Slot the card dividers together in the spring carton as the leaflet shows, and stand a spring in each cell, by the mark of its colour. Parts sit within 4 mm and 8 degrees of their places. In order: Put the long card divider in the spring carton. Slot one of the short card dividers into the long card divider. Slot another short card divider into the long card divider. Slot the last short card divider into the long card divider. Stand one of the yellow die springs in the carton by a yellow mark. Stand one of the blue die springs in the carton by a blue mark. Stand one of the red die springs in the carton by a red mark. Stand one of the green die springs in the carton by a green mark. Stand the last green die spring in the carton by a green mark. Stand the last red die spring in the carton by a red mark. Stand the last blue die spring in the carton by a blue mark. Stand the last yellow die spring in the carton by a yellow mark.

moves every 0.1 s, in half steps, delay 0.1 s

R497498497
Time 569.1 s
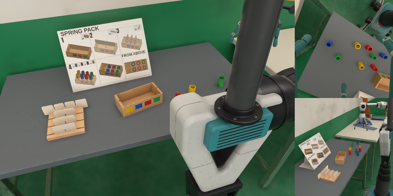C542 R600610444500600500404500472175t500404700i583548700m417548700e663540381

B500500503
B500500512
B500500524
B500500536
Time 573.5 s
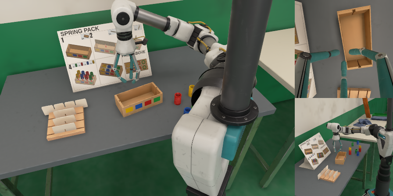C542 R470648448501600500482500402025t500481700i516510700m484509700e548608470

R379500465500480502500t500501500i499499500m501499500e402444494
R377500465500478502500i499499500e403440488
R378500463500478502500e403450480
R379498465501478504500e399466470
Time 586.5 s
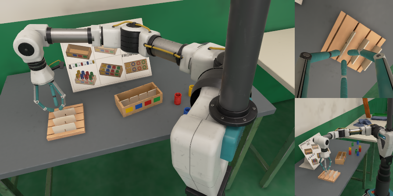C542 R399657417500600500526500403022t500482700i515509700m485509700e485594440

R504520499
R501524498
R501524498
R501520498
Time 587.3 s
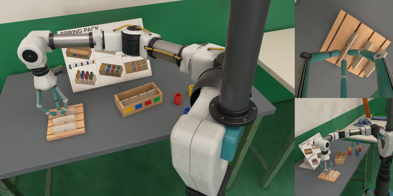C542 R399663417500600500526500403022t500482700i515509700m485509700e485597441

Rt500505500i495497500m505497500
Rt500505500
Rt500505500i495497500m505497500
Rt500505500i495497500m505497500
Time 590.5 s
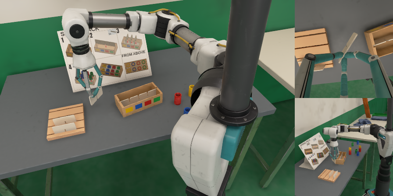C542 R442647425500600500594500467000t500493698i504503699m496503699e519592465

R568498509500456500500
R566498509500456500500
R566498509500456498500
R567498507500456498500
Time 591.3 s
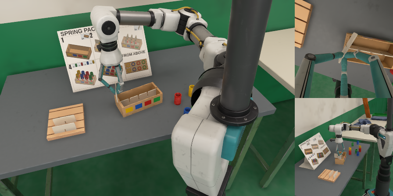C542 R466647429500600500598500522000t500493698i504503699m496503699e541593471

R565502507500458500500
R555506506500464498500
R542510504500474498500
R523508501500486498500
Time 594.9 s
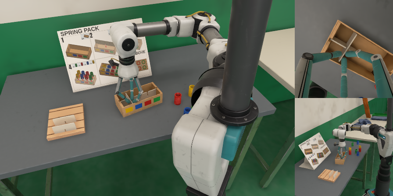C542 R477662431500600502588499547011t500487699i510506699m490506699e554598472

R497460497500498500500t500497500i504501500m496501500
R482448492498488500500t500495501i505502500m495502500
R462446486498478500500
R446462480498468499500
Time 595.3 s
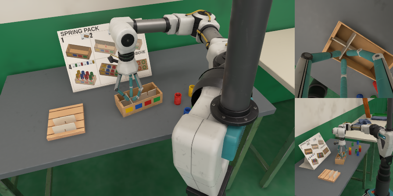C542 R475656430499600501586500550020t500484700i514508700m486508699e551596472

R435480476500462498500
R430494475500458498500
R429498476500456500500
R429498476500456502500
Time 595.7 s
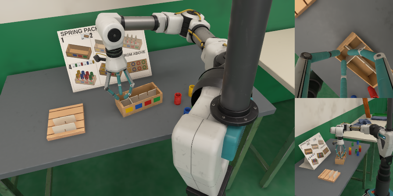C542 R464653427501600500572500569022t500483700i515509700m485509699e536596470

R430498475500458502500
R430498475500458502500
R430498475500458502500e438494480
R430498475500458502500
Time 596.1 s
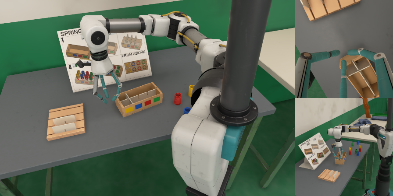C542 R451653423500600500551500586022t500483700i515509700m485509699e524596467

R430498475500458500500
R430500473500458500500
R430498473500458502500
R430498475500458502500
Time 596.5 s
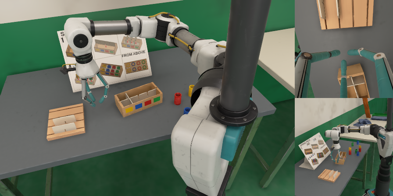C542 R438653418501600500527500596022t500483700i515509700m485509699e512595461

R430498475500458502500
R430500475500458502500
R430502475500458502500
R430506475500458502500
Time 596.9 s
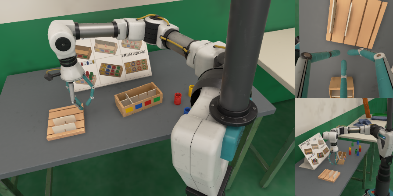C542 R425653414500600500500500600022t500483700i515509700m485509699e501594455

R432510475500458502500
R446514480500466502500
R464516486500478502500
R482512492500488502500
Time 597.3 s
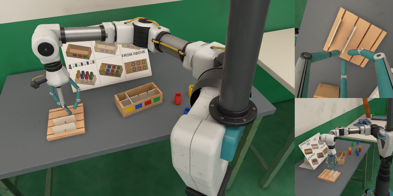C542 R414655411500600500477500597022t500483700i515509700m485509699e493594448

hold
R499500496
hold
hold
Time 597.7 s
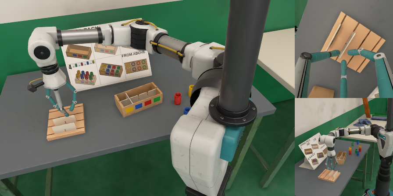C542 R412657410499600500473500596022t500483700i515509700m485509699e493595448

R501506498
R501514498502502500500
R501522498
R501524498
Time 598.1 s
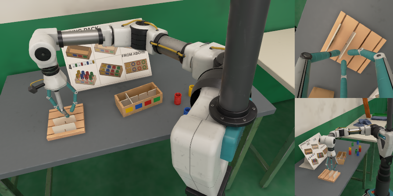C542 R412659410500600500474500597022t500483700i515509700m485509699e493596448

R501524498
R501520498
R500512498
hold
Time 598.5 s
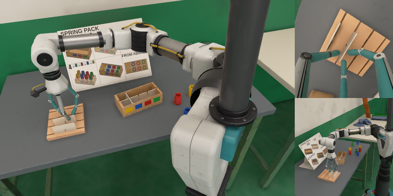C542 R413663410500600501474499597022t500483700i515509700m485509699e493598448

hold
R501498496t500504500i497499500m502499500
Rt500506500i495498500m504498500
Rt500506500m504498500
Rt500506500i496497500m504498500
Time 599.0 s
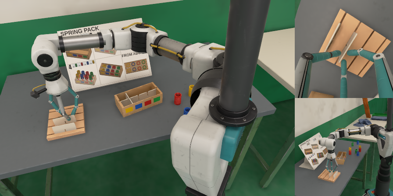C542 R412664410500600501474499597014t500488700i512507700m488507699e493598448

Rt500506500i496497500m504498500
Rt500506500i496497500m504498500
Rt500501499i499500500m504497500
Rm504497500
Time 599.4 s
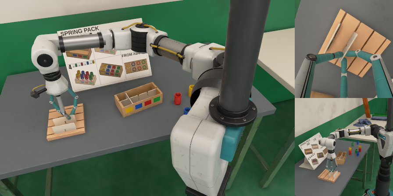C542 R412664410500600500474499597006t500493701i509506700m491506700e493598448

Rm505496499
Rt500508498i493495497m505496497
Rt500516494i484490492m513491493
Rt500522491i476485488m521486488
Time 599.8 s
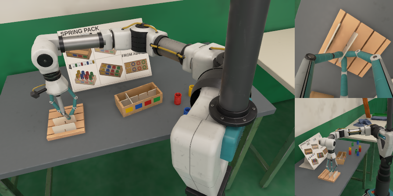C542 R412664410500600500474499597002t500493700i506505699m495505699e493598448

R501494498t500522491m522484488
R501478498i479484489
R502456500
R511426502500506500500i480484489
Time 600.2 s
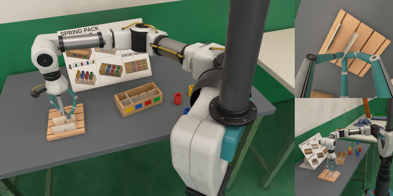C542 R413662410500600500474500597000t500494699i504504698m496504699e493596448

R524408507500512500500
R548422513500524500500m520483488
R571450520500536498500
R582478526500542498500
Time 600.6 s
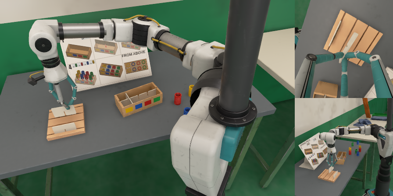C542 R418648412499600500484500599000t500494699i504504698m496504698e498591453

R586490527500544498500
R586496525500544500500i481483489m520483488
R586498525500544500500
R586498525500544498500
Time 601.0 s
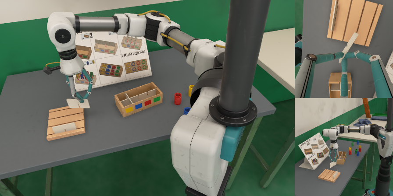C542 R433646417499600500511500599000t500494699i504504698m496504698e511592461

R586498525500544498500t500521491m519482488
R586498525500546498500
R585498527500546498500
R585498527500544498500
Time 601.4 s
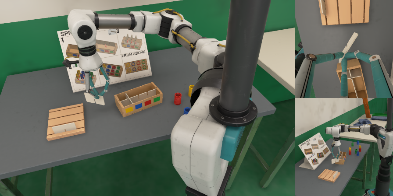C542 R449647423499600500539500592000t500494699i504504698m496504698e526593467

R584498525500544498500i482482490m519481489
R586498525500544498500
R586498525500544498500
R586498527502544500500
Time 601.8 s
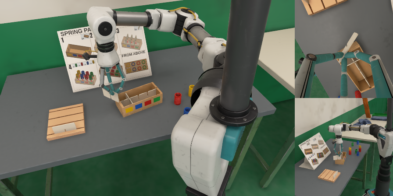C542 R464647428500600500562500578000t500493699i504503698m496503698e541593471

R586498525502544500500
R584498525500544498500
R582500524500542498500m518481489e598490499
R566506519500534498500
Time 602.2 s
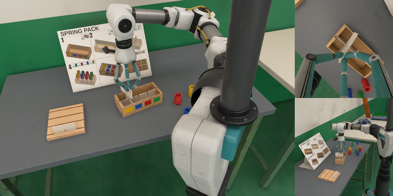C542 R479647433499600500581500558000t500493699i504503698m496503698e559593472

R548510511500524500500
R524508505500514498500
R509504502i484482490m517481489
hold
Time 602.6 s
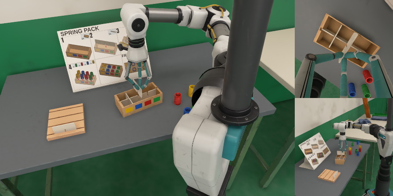C542 R487648436500600500589500546000t500493699i504503698m496503698e566592472

hold
hold
R501500494503498503500
R501504494505496505500
R503512493
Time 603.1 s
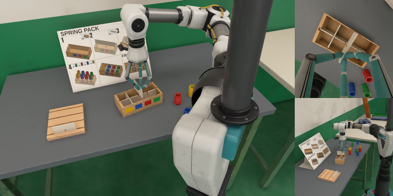C542 R487649436499600501589500546000t500493699i504503698m496503698e566592472

R503518495
R501526498
R500530498
R500532498i485482491m516481490
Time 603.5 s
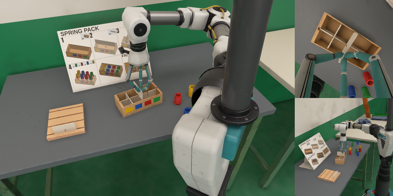C542 R487653436498600502588501547000t500493699i504503698m496503698e567594472

R501532498
R501530498
R501528498
R499524496
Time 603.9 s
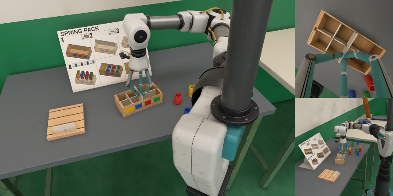C542 R487659436498600502588500547000t500493699i504503698m495503698e568596472

R499518496
R501510496i486482491m515481490
hold
hold
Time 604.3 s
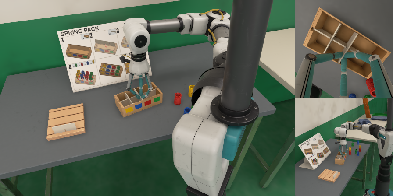C542 R487662436498600502588500547000t500493699i504503698m495502698e568596472

R500498498
hold
hold
Rt500517493i489488494m512487493
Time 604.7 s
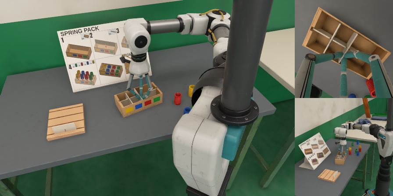C542 R487662436498600502588501547000t500493699i504503698m495502698e568596472

Rt500506498i497495498m504495498
Rt500499500i501500500m499500500
Rt500499500i501501500m499501500
Rt500499500i502501500m498501500
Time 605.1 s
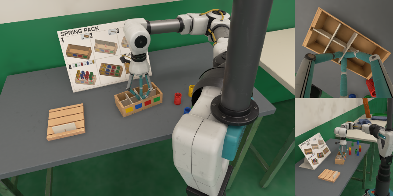C542 R487662436498600502588501547002t500490700i505504699m494503699e568596472

Rt500499500m498501500
Rt500498500i503501500m497501500
hold
hold
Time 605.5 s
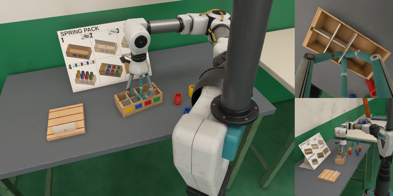C542 R487662436498600502588501547007t500488700i508505699m492505699e568596472

Ri502501500m499501500
R501494498i502501501m498501501
R501478498
R497460495500496498500t500497500i503502501m497502501
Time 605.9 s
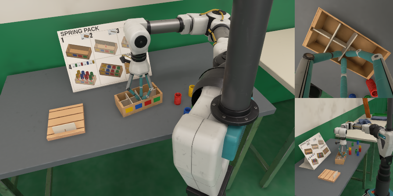C542 R487661436498600502588501547011t500488700i510506699m489506700e568596472

R478446487498488499500t500495500i504502500m496503500
R457446475498478499500i504502500
R439462467498468499500
R427482460500462498500m499500500
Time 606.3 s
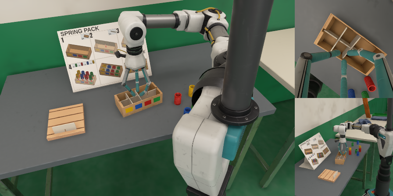C542 R481653433499600501582500557021t500483700i515509700m486509700e559595472

R422494459500458498500e407500497
R420498457500456500500
R422498457500456500500
R422498457500458500500
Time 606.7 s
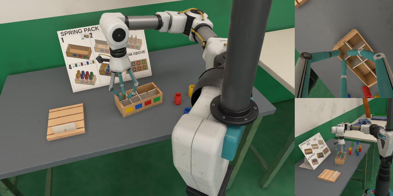C542 R467653425500600500564500577021t500483700i515509700m485508700e541595471

R420498457500458500500
R420498457500458502500
R420500457500458502500
R422500457500458502500
